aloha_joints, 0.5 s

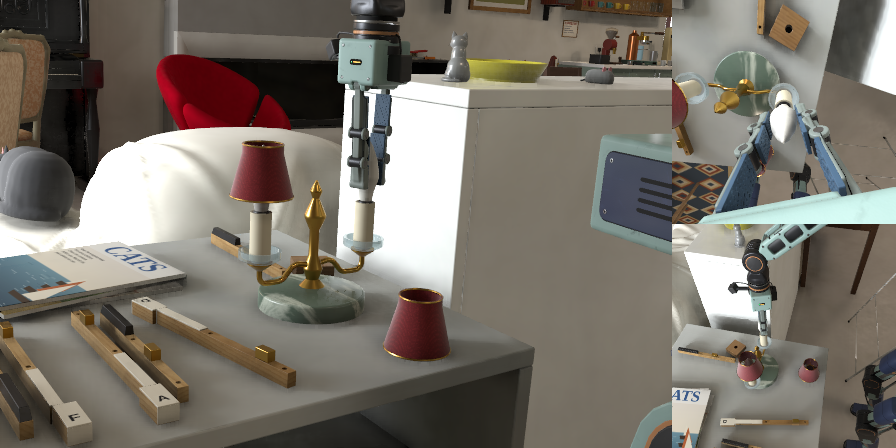R joints -7 48 6 82 -6 50 -16, 597 106 187, -1 0 -100, 50 -86 0, 33. Torso joints 430. Camera -404 650 384, 87 -43 -23, -43 -90 5
[-0.115, 0.846, 0.108, 1.435, -0.104, 0.874, -0.273, 0.24, 0.430]

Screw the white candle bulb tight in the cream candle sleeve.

[-0.271, 0.851, -0.129, 1.428, 0.128, 0.881, 0.592, 0.23, 0.430]
